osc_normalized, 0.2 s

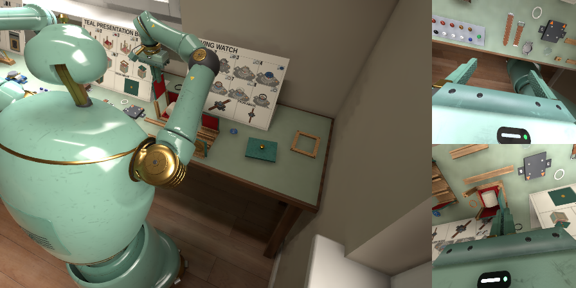R 538 53 182, 0 0 -100, -1 100 0, 4. L 377 348 209, 0 0 -100, 0 -100 0, 110. Base. Camera -121 -505 749, 60 26 -76, 42 -91 2

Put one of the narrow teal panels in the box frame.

[-0.001, -0.002, -0.030, 0.000, 0.000, 0.000, 1.00, 0.000, 0.000, 0.000, 0.000, 0.000, 0.000, -1.00, 0.000, 0.000, 0.000]
